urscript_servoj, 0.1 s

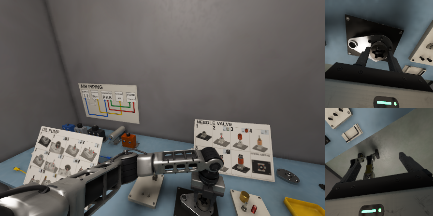R joints 59 76 -52 129 89 -101 51, 329 -302 212, 0 0 -100, -1 -100 0, 110. L joints 59 17 -70 85 60 -96 76, 456 46 70, 0 0 -100, 25 -97 0, 49. Torso joints 468. Base. Camera 121 46 563, 82 47 -33, 49 -87 0
servoj([1.0380, 1.3238, -0.9113, 2.2434, 1.5612, -1.7556, 0.8855]) # right
rq_move(0) # right
servoj([1.0300, 0.2922, -1.2251, 1.4803, 1.0410, -1.6768, 1.3182]) # left
rq_move(140) # left
set_torso([0.468])
set_base([0.000, 0.000, 0.0000])

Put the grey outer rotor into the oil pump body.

servoj([1.0266, 0.2953, -1.2273, 1.4816, 1.0392, -1.6725, 1.3088]) # left
rq_move(164) # left
set_base([0.000, 0.000, 0.0003])
